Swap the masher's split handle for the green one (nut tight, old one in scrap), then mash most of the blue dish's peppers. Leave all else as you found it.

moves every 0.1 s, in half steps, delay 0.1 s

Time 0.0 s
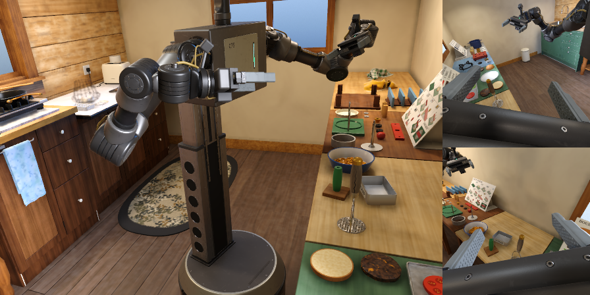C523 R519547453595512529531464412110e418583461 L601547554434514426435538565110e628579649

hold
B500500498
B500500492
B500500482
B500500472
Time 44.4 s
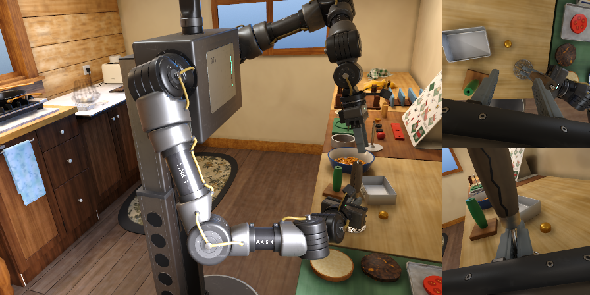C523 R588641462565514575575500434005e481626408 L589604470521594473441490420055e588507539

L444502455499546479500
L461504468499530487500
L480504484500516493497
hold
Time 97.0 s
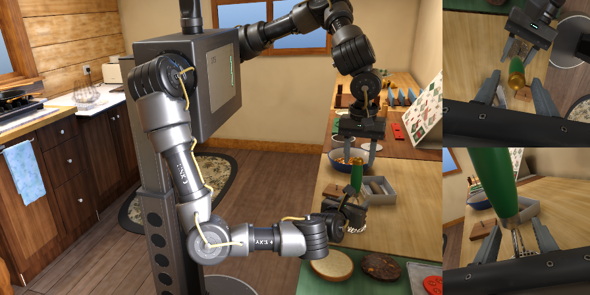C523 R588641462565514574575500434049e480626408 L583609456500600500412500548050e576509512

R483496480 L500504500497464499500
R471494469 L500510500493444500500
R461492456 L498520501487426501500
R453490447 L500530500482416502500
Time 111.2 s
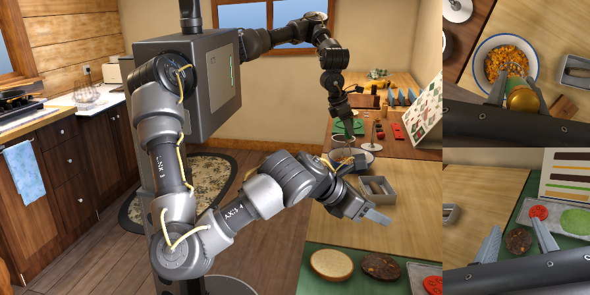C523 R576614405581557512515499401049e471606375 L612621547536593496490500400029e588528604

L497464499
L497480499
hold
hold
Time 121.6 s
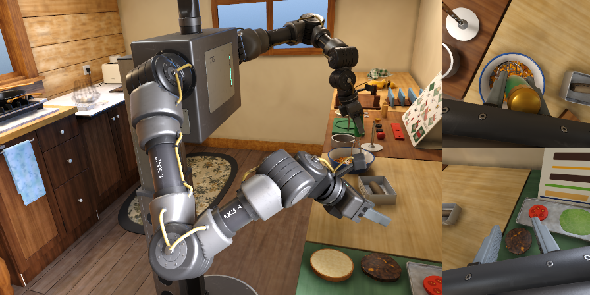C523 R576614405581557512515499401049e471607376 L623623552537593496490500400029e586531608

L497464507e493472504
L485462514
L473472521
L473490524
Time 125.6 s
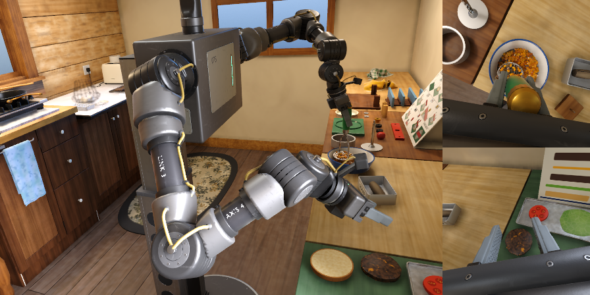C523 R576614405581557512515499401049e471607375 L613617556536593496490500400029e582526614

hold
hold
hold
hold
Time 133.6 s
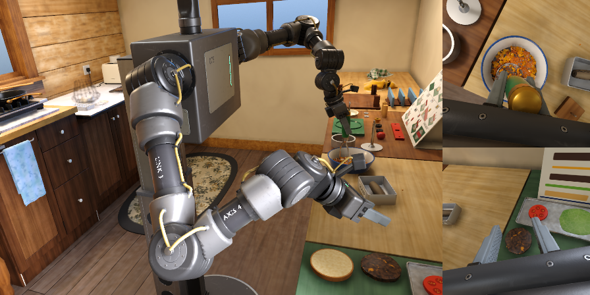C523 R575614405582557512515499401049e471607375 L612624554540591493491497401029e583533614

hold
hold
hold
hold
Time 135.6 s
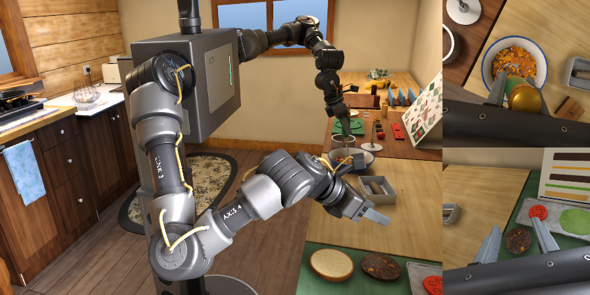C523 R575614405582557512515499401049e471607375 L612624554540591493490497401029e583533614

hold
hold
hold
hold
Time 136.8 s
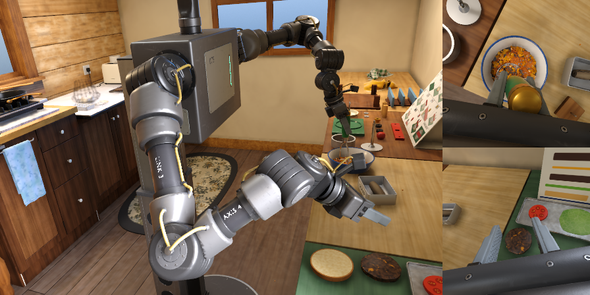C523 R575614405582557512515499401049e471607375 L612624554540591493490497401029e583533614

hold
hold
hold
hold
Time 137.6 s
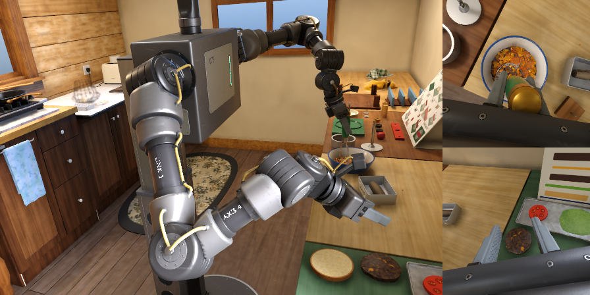C523 R575614405582557512515499401049e471607375 L612624554540591493490497401029e583533614

L501514506e502498496
L501496506e499484498
L505478504e497482502
L508464505e495480503
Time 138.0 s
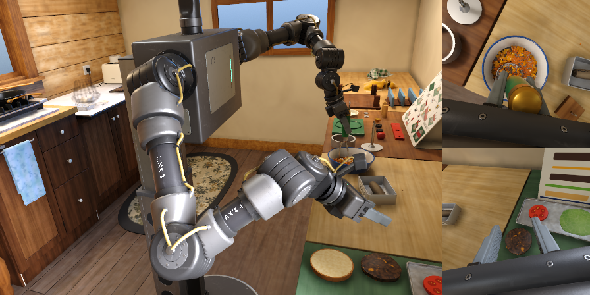C523 R576614405581557512515499401049e471607375 L612623555539592493490496401029e583531614

L518462506e493480507
L528472511e493486507
L533490512
L533508512
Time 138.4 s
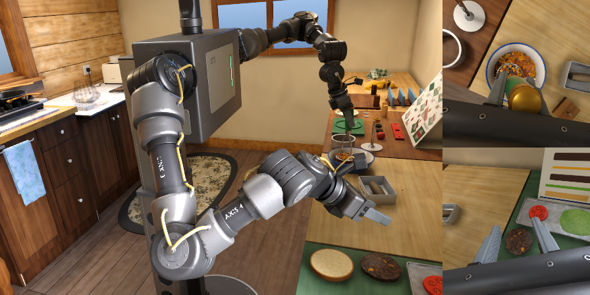C523 R576614405581557512515499401049e471607375 L617617556538592493491497400029e581528616

L519528507
L507538503
L497540499
L499534498
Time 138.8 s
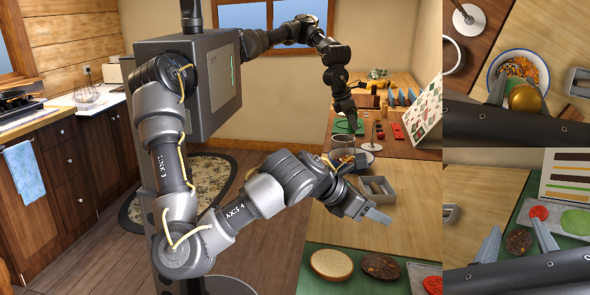C523 R576614405581557512515499401049e471607375 L619623557538592493491497401029e581532616

L497528499
L498530501
L500532504
L501528506
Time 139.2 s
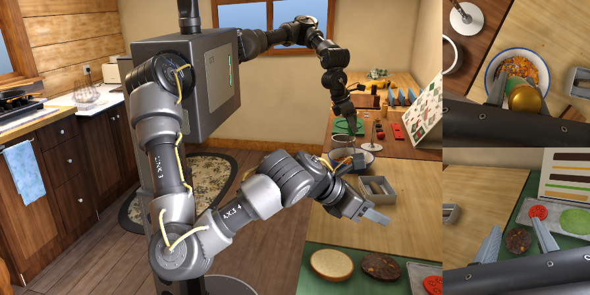C523 R575614405582557512515499401049e471607375 L619624556540592493491497401029e582533615

L503514508
L501496506
L503478505
L504464500
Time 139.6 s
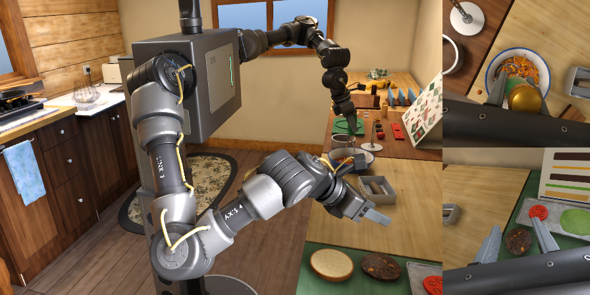C523 R576614405581557512515499401049e471607375 L619623557538592493490496401029e581533616

L510460489e504474488
L514470482e511476476
L518490479
L517508485
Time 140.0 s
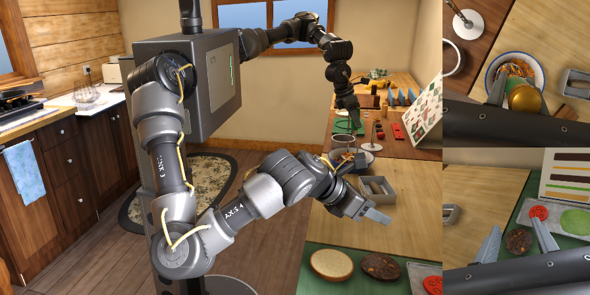C523 R576614405581557512515499401049e471607375 L622617555538592493491497400029e582528613

L509526492
L503536498
L498540501
L498534501
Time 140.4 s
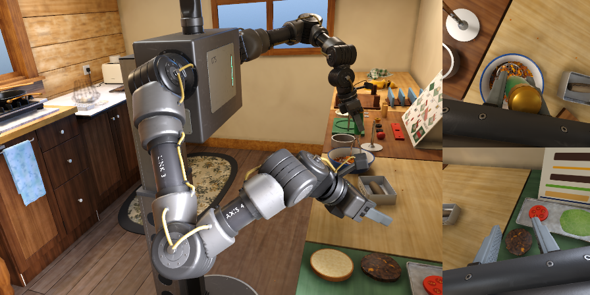C523 R576614405581557512515499401049e471607375 L623623554538592493490497401029e584531611

L498526501
L498530501
hold
hold
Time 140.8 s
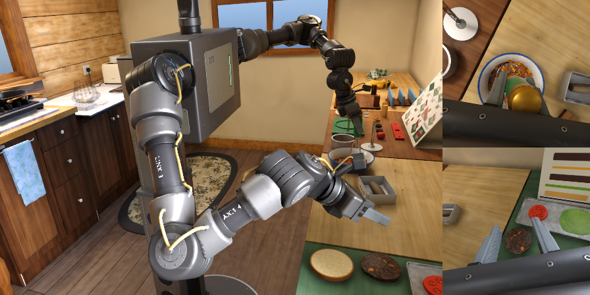C523 R575614405582557512515499401049e471607375 L623624553540591493491497401029e584532611

L503514508
L501496506
L502478503
L501464497
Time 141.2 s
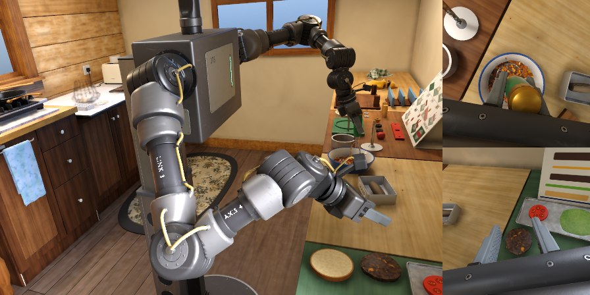C523 R576614405581557512515499401049e471607375 L623623553539592493490497401029e584532612

L496460482
L490470469e513476471
L490488466e517484463
L495508473
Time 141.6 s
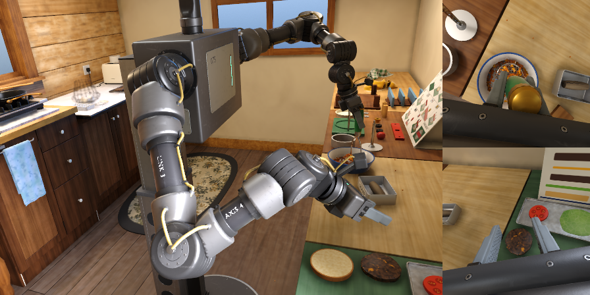C523 R576614405581557512515499401049e471607375 L622617549538592493491497400029e585527608

L498526485
L500538496
L498540501
L498536501
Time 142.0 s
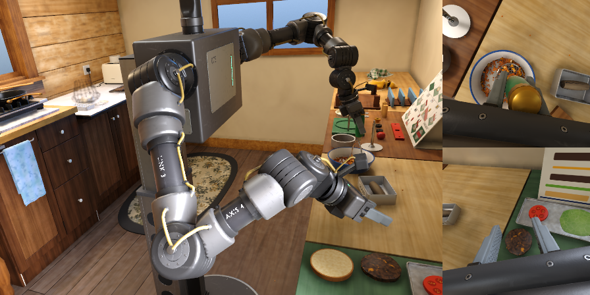C523 R576614405581557512515499401049e471607375 L622623547538592494491497400029e587530605

L497526499
L498528501
L502530503
L503528505
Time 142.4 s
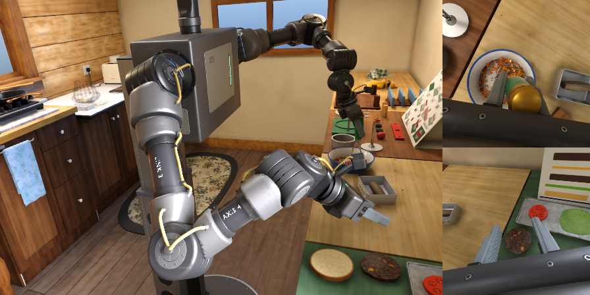C523 R575614405582557512515499401049e471607375 L621624546540592493491497400029e588532605

L501514506
L501496506
L500478504
L496464500
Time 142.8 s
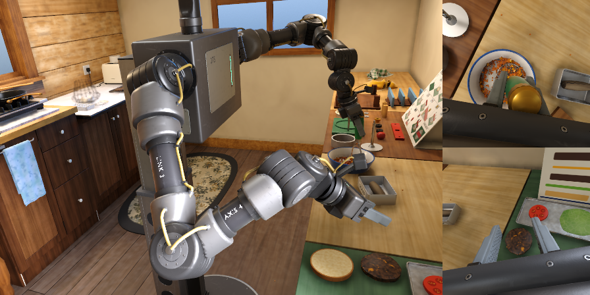C523 R576614405581557512515499401049e471607375 L622623547539592493491497401029e587532605

L482460494
L473470491e500476493
L472488489e503484489
L479508492
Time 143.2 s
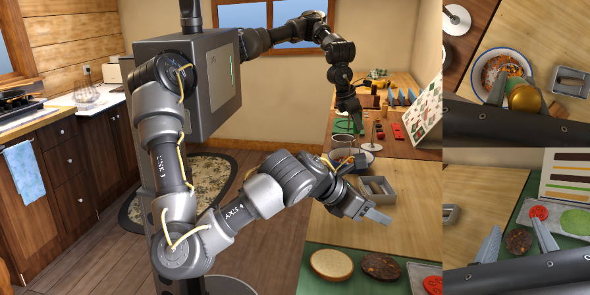C523 R576614405581557512515499401049e471607375 L618617546538592493491497401029e587528606

L488526496
L494538499
L498540501
L498534501
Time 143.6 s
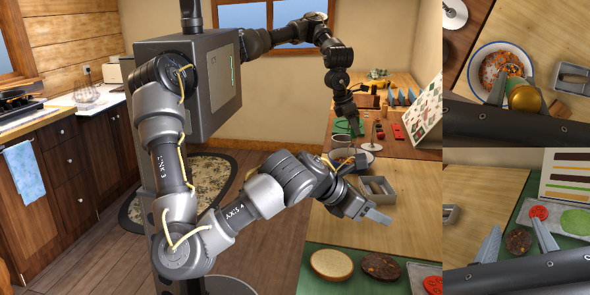C523 R576614405581557512515499401049e471607375 L616623545538592493491497400029e588530604

L498526501
L498528501
L501530502
hold
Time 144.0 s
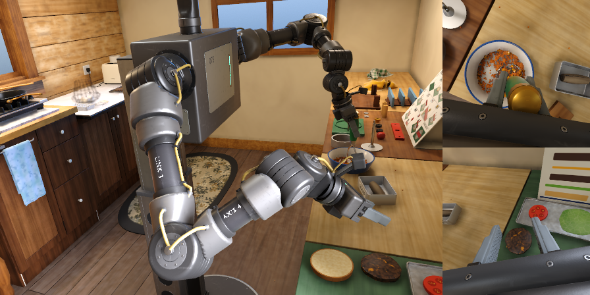C523 R575614405582557512515499401049e471607375 L616624544540591493491497400029e588532603

L501530506
hold
hold
hold
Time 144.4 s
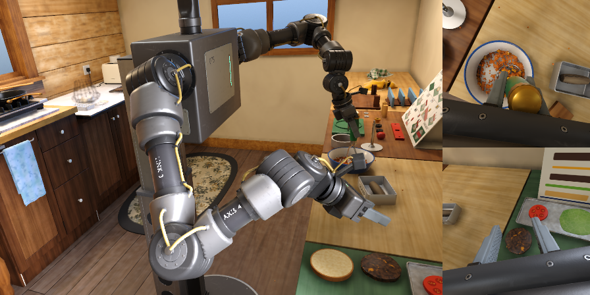C523 R575614405582557512515499401049e471607375 L616624544540591493491496401029e588532603

hold
hold
L500512504
L499494506
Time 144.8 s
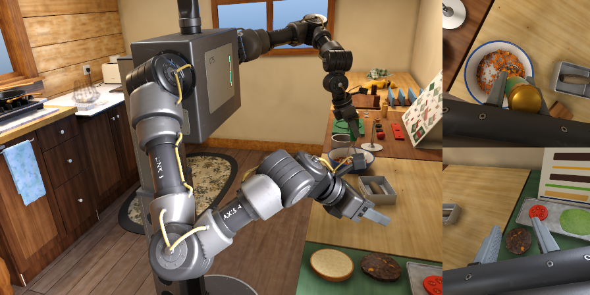C523 R575614405582557512515499401049e471607375 L616624544540591493491497401029e588532604

L500476504
L499462506
L486460511
L473470517e487476517
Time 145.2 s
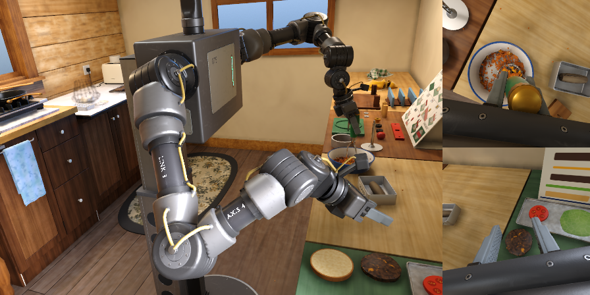C523 R577614405581557512515499401049e471607375 L616620546538592493491497401029e587529604

L472490520
L480508517
L490528511
L497538502
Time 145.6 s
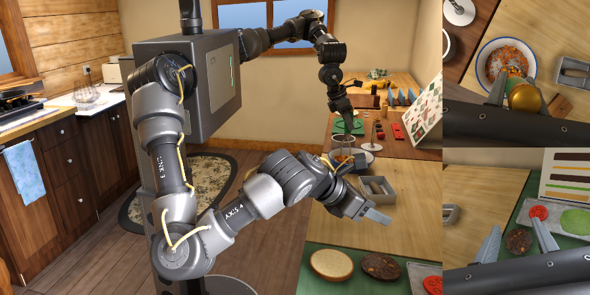C523 R576614405581557512515499401049e471607375 L612618549538592493491497401029e585527608

L497540499
L499534498
L498526501
L497528502
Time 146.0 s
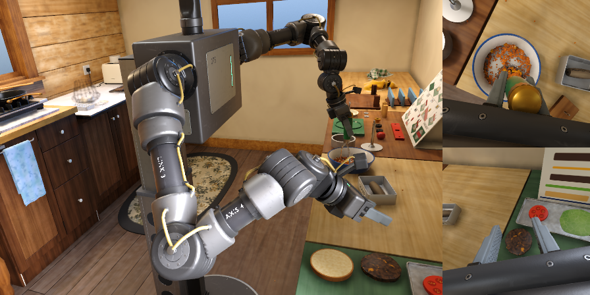C523 R576614405581557512515499401049e471607375 L612624549539592493491497400029e586531607

L499528503
L500526504
L500506504
L500484504
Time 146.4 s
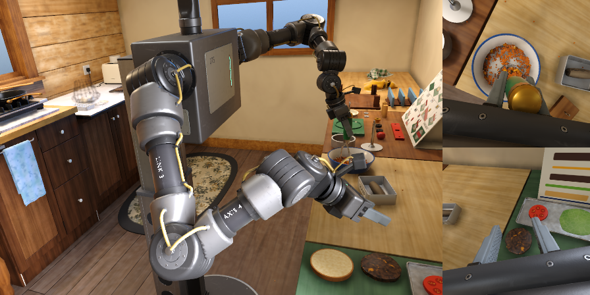C523 R576614405581557512515499401049e471607375 L611624549539592493491497401029e586532608

L499464503
L500452500
L497460499
hold
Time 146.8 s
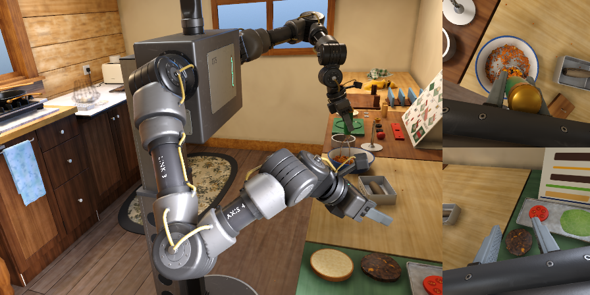C523 R576614405581557512515499401049e471607375 L611617549538592493491497401029e585527609

hold
hold
hold
hold
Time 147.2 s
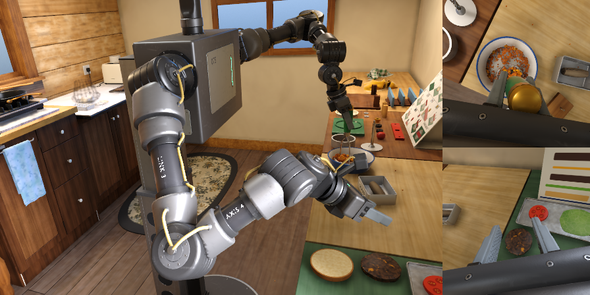C523 R576614405581557512515499401049e471607375 L612617549538592493491497401029e585527609

hold
L501496506496498498500
L507496515490496495500
L511496529479492489500e459520570
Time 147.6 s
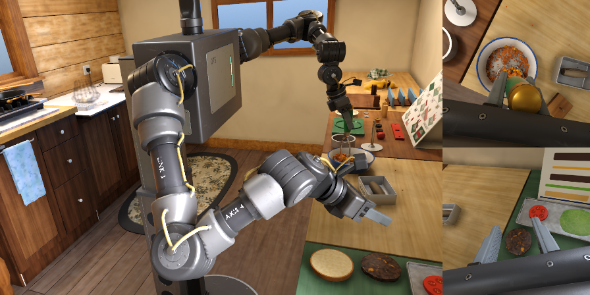C523 R576614405581557512515499401049e471607375 L612617550539592492491496400029e585527609

L510496539469488484500
L505494549460482480500
L496496554453480482500
L488498552450482484500
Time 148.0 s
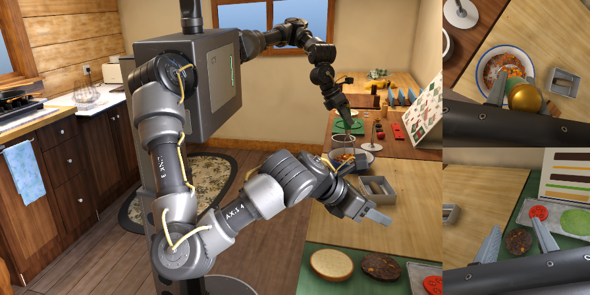C523 R576614405581557512515499401049e471607375 L613616557549584478499475403029e573534627

L484502550447482483500
L482506547446482485500
L481512545445484487500
L483516541443486488500
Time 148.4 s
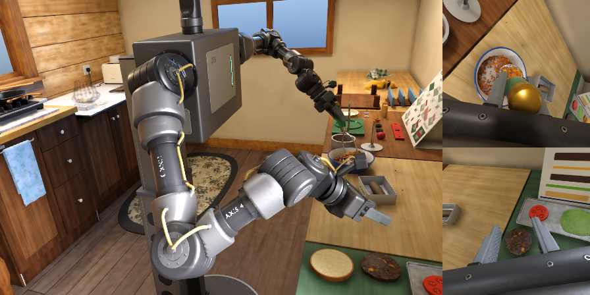C523 R576614405581557512515499401049e471607375 L611617566560568458506444417029e547544647

L486520537443486488500
L489528535444486490500
L490532530445488492500
L492532524451492493500e548530475
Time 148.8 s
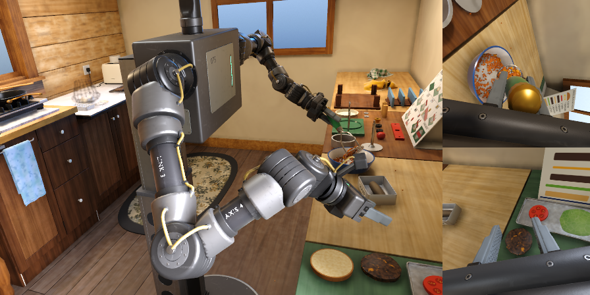C523 R576614405581557512515499401049e471607375 L608623574570542442508415448029e539547651

L493528519456492494500e549544472
L494520513467494497500e531544478
L495512508477496498500e520538483
L498504504489498497500e509518492
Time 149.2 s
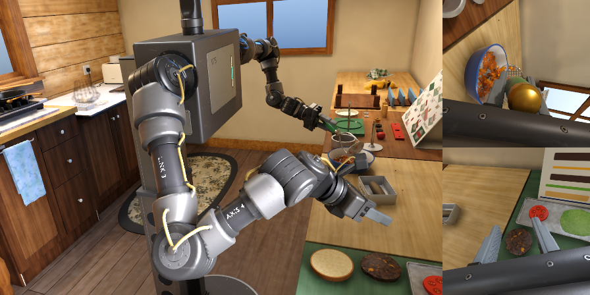C523 R576614405581557512515499401049e471607375 L606628577573526436507405469029e546555647

L498508501
L500544500e515540483
L499582498e523572469
L499574498e518566472
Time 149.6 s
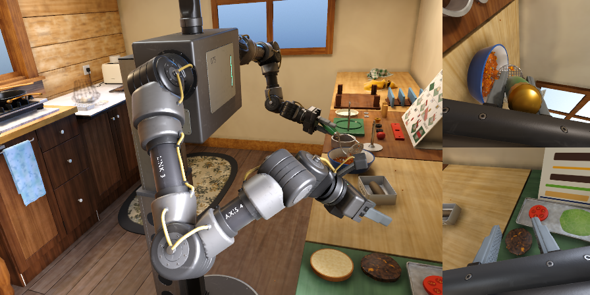C523 R576614405581557512515499401049e471607375 L606632577573524436506405471029e547558646

L500528500
L498462501
L498424501
L500466500
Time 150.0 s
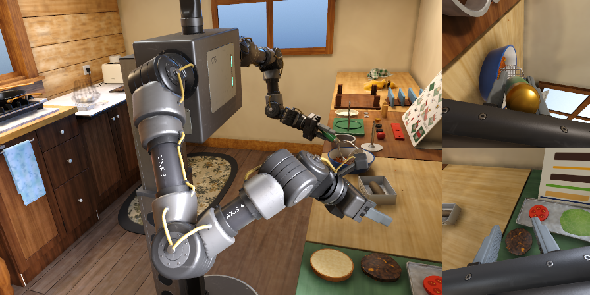C523 R576614405581557512515499401049e471607375 L606635577573525437507405471029e549564643

L499542498
L499570498
L503532501
L501460502
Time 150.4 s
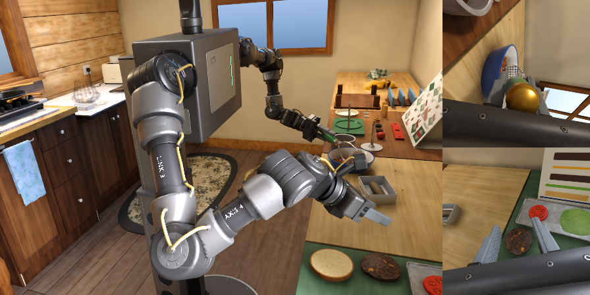C523 R576614405581557512515499401049e471607375 L606639577573524436506404471029e549565643

L497414499
L497416499
hold
hold
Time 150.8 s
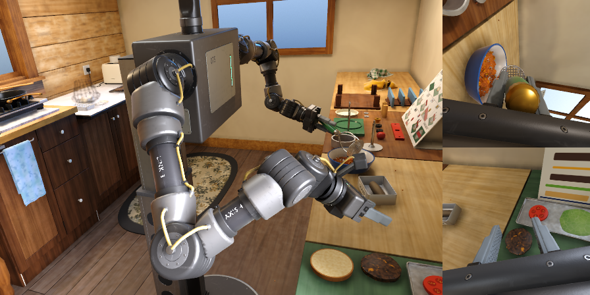C523 R576614405581557512515499401049e471607375 L606628577573525437507405470029e545556647

hold
hold
L497496499499500498500
hold
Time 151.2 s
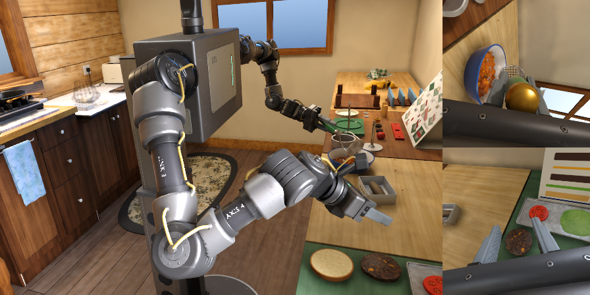C523 R576614405581557512515499401049e471607375 L606628577573525436507405471029e545556647

hold
hold
hold
hold
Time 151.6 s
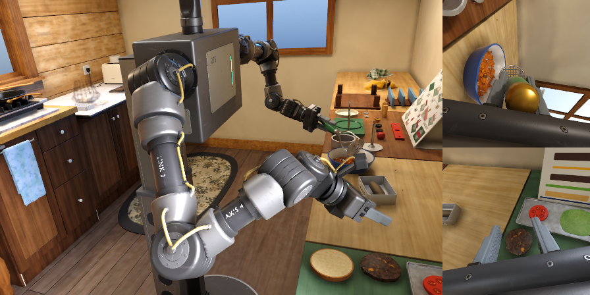C523 R576614405581557512515499401049e471607375 L606628577573524436506405471029e545556647

L499496498
L499490494
L499484487504502500500
L493474467511504498500
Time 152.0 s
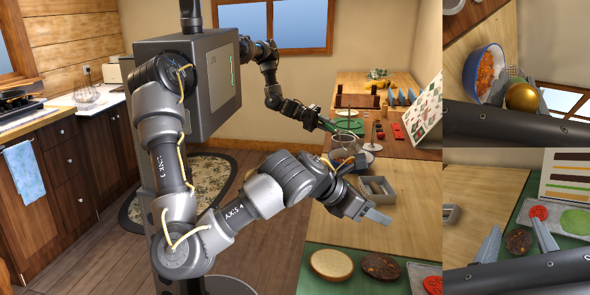C523 R576614405581557512515499401049e471607375 L606627576573524436506405470029e545556647

L489464445520506497500
L485460415528510496500
L482458396537512496500
L478460382542516495500
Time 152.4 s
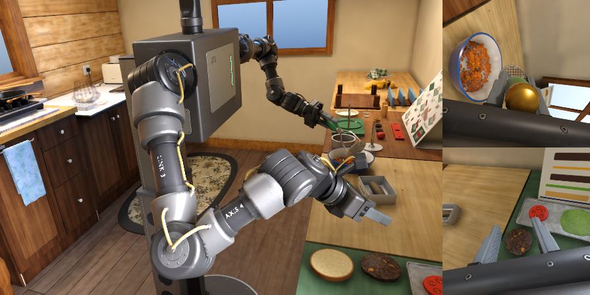C523 R576614405581557512515499401049e471607375 L604620562570535438502412453029e544552648

L476460378543518494500
L476462378542520495500e568516458
L475462377540520496500
L479466391536520497500
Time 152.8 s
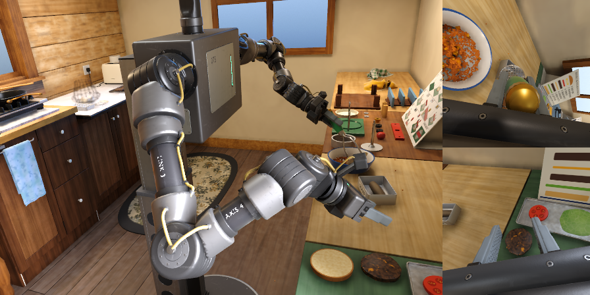C523 R576614405581557512515499401049e471607375 L600614541565549442494427432029e552555644

L479470402531518497500
L483476412529518498500
L481482413529518498500
L485486412531518500500
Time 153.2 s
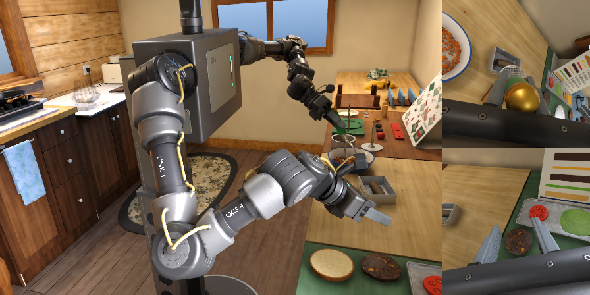C523 R576614405581557512515499401049e471607375 L596608523559560446483443420029e572552628

L484494406532520499500e618348244
L486502398537520498500e576376233
L479512388538524500500e538416248
L476516378539526502500
